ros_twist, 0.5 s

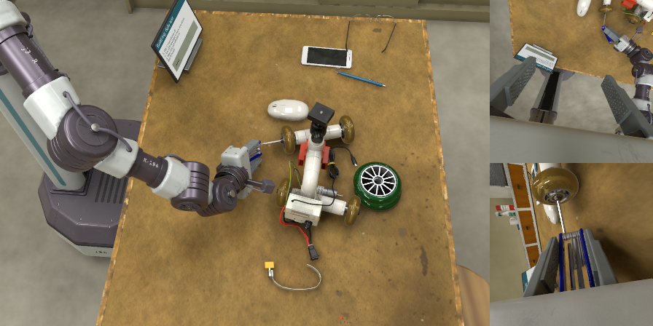R 576 -240 836, 32 82 -47, 15 -54 -83, 36. L 510 -71 1290, 0 0 -100, 0 -100 0, 104. Camera 629 -891 1896, -6 50 -86, 100 8 -2

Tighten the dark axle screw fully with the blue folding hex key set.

right_twist: {linear: {x: -0.019, y: -0.006, z: 0.002}, angular: {x: -0.10, y: -0.02, z: 0.00}}
right_gripper: {position: 0.000}
left_twist: {linear: {x: 0.000, y: 0.000, z: 0.000}, angular: {x: 0.00, y: 0.00, z: 0.00}}
left_gripper: {position: 0.104}
